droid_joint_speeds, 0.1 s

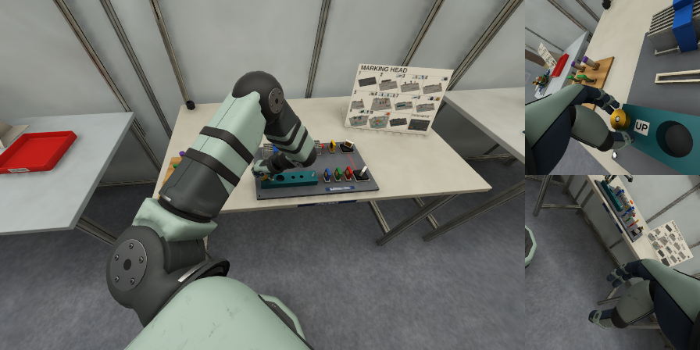R joints 149 36 -66 97 -69 -42 -80, 322 -485 182, 0 0 -100, 58 82 0, 51, tips 12 8 104, 20 71 105, 5 71 105, -8 34 56. L joints 118 10 16 97 59 -18 79, 465 339 61, 0 0 -100, 18 -98 0, 41, tips 13 -12 105, 20 -66 105, 5 -66 106, -8 -34 55. Torso joints 777. Base. Head 40 52. Camera 112 46 653, 47 40 -78, 64 -76 0

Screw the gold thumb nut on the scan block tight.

[0.00, 0.01, 0.00, -0.01, 0.00, 0.00, 0.00, 0.37, 0.000, 0.000, 0.000, 0.000, 0.000, 0.000, 0.000, 0.000, 0.000, 0.000, 0.000, 0.000, -0.52, -0.04, 0.01, -1.37, 0.59, -1.54, 0.65, 0.49, 0.000, 0.000, 0.000, 0.000, 0.000, 0.000, 0.000, 0.000, 0.000, 0.000, 0.000, 0.000, 0.000, 0.000, 0.000, 0.00, 0.00, 0.00]
